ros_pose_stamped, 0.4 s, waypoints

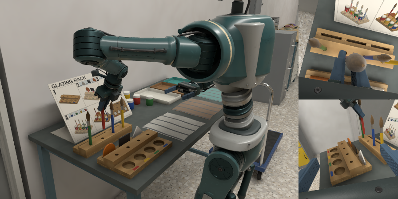R 329 -112 196, 25 96 -9, 97 -25 0, 110. L 494 217 198, 50 0 -87, 2 -100 1, 12. Base. Camera -287 925 614, 56 -75 -35, -80 -60 -1
right_pose: {position: {x: 0.3294, y: -0.1124, z: 0.1958}, orientation: {x: -0.583, y: -0.452, z: -0.534, w: 0.414}}
right_gripper: {position: 0.1100}
left_pose: {position: {x: 0.4939, y: 0.2166, z: 0.1977}, orientation: {x: 0.967, y: 0.008, z: 0.256, w: 0.001}}
left_gripper: {position: 0.0115}
base: {forward: 0.0000, left: 0.0000, turn_left: 0.000}

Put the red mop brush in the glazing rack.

right_pose: {position: {x: 0.3293, y: -0.1123, z: 0.1958}, orientation: {x: -0.583, y: -0.452, z: -0.534, w: 0.413}}
left_pose: {position: {x: 0.3824, y: 0.2798, z: 0.1994}, orientation: {x: 0.967, y: 0.008, z: 0.256, w: 0.001}}
left_gripper: {position: 0.0000}
base: {forward: -0.0001, left: 0.0000, turn_left: 0.000}
